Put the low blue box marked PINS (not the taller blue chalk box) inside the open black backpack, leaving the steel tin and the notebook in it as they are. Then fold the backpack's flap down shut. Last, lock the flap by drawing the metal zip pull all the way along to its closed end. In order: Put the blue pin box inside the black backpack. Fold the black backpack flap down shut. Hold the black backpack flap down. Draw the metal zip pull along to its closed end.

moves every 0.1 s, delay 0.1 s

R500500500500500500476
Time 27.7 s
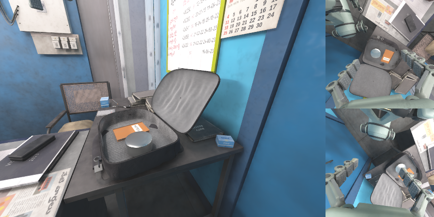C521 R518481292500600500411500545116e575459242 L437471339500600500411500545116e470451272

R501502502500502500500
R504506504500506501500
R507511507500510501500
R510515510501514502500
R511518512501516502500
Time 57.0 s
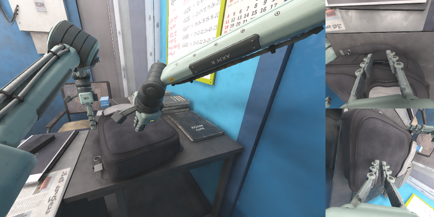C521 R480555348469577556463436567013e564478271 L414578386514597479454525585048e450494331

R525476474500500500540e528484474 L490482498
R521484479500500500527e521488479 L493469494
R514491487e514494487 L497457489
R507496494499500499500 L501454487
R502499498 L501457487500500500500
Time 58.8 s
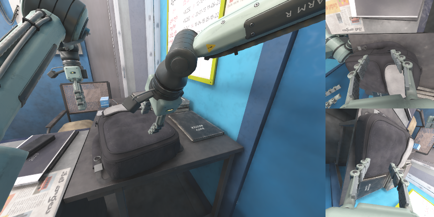C521 R491545337469577556463436567060e577471259 L412549379513597479454525585068e451481322

hold
hold
hold
hold
hold
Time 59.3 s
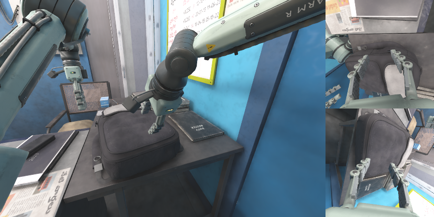C521 R491545337469577556463436567060e577471259 L412549379513597479454525585068e451481322

hold
hold
hold
hold
hold
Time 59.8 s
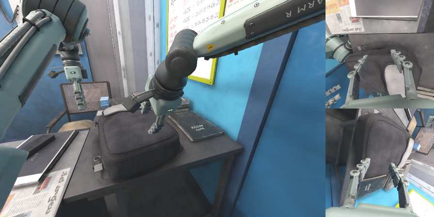C521 R491545337469577556463436567060e577471259 L412549379513597479454525585068e451481322

done
